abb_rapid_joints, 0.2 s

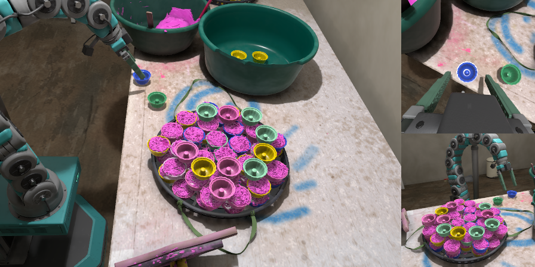R joints -39 -5 -4 24 1 24 16, 373 250 814, 44 18 -88, 39 -92 0, 80. Torso joints 180. Camera 454 -665 1475, 12 68 -72, 99 -7 10
MoveAbsJ [-38.5,-4.7,-4.3,23.7,1.1,23.9,15.5], vmax, fine, tool0;
g_MoveTo 80.0;
Set_torso [179.8];

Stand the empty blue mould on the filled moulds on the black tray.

MoveAbsJ [-38.6,-4.5,-4.5,24.5,1.3,22.6,15.6], vmax, fine, tool0;
